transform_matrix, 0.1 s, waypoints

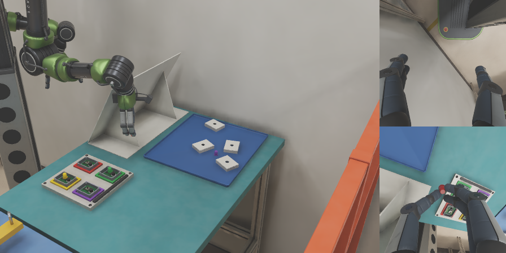R 276 -389 1002, 1 -12 -99, -38 -92 11, 4, tips 0 -11 145, 12 11 146, -12 8 145. L 99 219 945, 12 -1 -99, -99 9 -12, 126, tips 0 75 145, 12 -74 147, -12 -74 147. Base. Camera 74 -1545 1695, 29 81 -50, 94 -33 1
right matrix: 0.927 -0.375 0.010 0.276 -0.372 -0.921 -0.118 -0.389 0.053 0.106 -0.993 1.002; gripper: 0.004; thumb: 0.000 -0.011 0.145; index: 0.012 0.011 0.146; middle: -0.012 0.008 0.145
left matrix: -0.087 -0.989 0.123 0.099 -0.996 0.087 -0.011 0.219 0.001 -0.123 -0.992 0.945; gripper: 0.126; thumb: 0.000 0.075 0.145; index: 0.012 -0.074 0.147; middle: -0.012 -0.074 0.147
base: 0.000 0.000 0.000

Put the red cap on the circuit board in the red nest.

right matrix: 0.731 -0.677 -0.084 0.204 -0.681 -0.732 -0.028 -0.384 -0.043 0.078 -0.996 0.982; gripper: 0.000; thumb: 0.000 -0.008 0.144; index: 0.012 0.006 0.145
left matrix: -0.087 -0.989 0.122 0.100 -0.996 0.087 -0.012 0.220 0.001 -0.122 -0.992 0.945
